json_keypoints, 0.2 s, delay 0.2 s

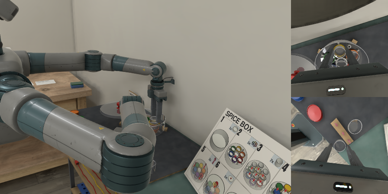R 401 -353 48, 0 0 -100, 67 -74 0, 61. L 735 -15 49, 0 0 -100, -14 -99 0, 46. Base. Camera 5 -1057 646, 50 79 -35, 85 -53 2
{"right": {"points": [401.4, -353.1, 167.5, 374.1, -322.7, 47.5, 428.5, -383.3, 47.5]}, "left": {"points": [735.4, -15.6, 168.9, 730.5, -48.1, 48.8, 740.0, 17.5, 49.0]}, "base": [0.0, 0.0, 0.000]}

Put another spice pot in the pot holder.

{"right": {"points": [401.3, -352.9, 162.6, 374.3, -322.5, 42.6, 428.7, -383.2, 42.6]}, "left": {"points": [735.4, -15.8, 165.5, 731.4, -43.2, 45.4, 739.5, 12.1, 45.5]}, "base": [0.1, 0.0, 0.000]}
